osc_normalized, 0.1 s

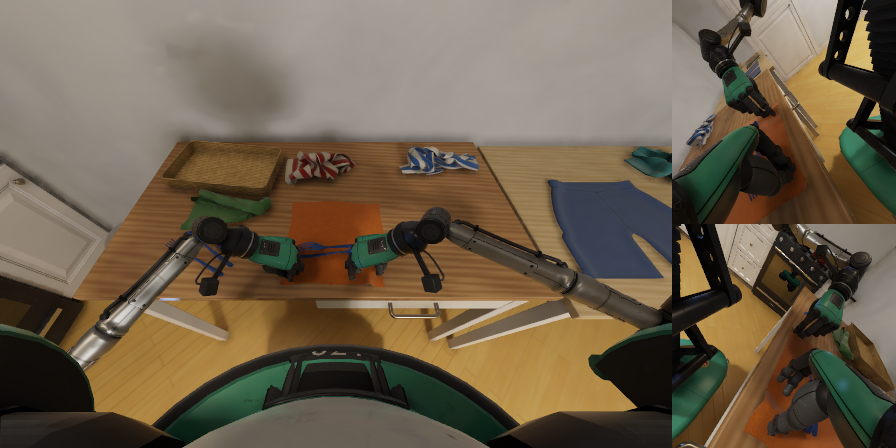R 314 -67 853, 0 4 -100, 0 100 4, 43, tips 9 6 127, 22 72 128, 4 57 125, -10 43 56, -22 42 51. L 313 113 847, 0 -9 -100, 0 100 -9, 0, tips 14 -41 124, 23 -46 124, 6 -48 124, -10 -43 56, -22 -42 51. Base. Head 0 52. Camera 95 0 1376, 58 0 -82, 0 -100 0

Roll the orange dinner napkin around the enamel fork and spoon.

[0.000, 0.000, 0.000, 0.000, 0.000, 0.000, -0.12, -0.002, -0.022, -0.006, 0.001, -0.016, -0.001, 0.000, 0.000, 0.000, 0.000, 0.000, 0.000, 0.000, 0.000, 0.000, 0.000, 0.000, 0.000, 0.000, 0.000, 0.000, 1.00, 0.000, 0.000, 0.000, 0.000, 0.000, 0.000, 0.000, 0.000, 0.000, 0.000, 0.000, 0.000, 0.000, 0.000, 0.000, 0.000, 0.000, 0.000, 0.000, 0.000]
